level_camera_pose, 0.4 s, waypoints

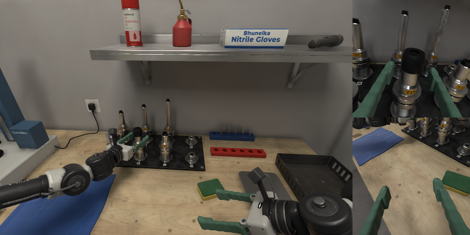R 104 439 295, -65 57 50, 60 0 80, 90. L -182 455 659, 32 17 93, 94 0 -33, 70. Camera 1489, 0 46 89, 100 0 0
R526610324435557550560500580090 L455614415532517593594500467070

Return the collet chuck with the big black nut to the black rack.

L448606395531530590595499467070
